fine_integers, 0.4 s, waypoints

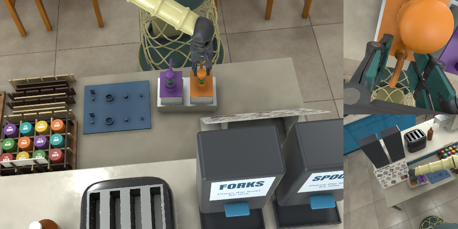R 665 -41 964, 1 1 -100, -20 -98 -1, 35. Camera 1510 -271 2289, -45 5 -89, 21 98 -5
66501,-4138,96359,-31175,3082,-136,3456

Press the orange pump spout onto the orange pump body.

66261,-5706,104616,-31165,3145,-157,3454
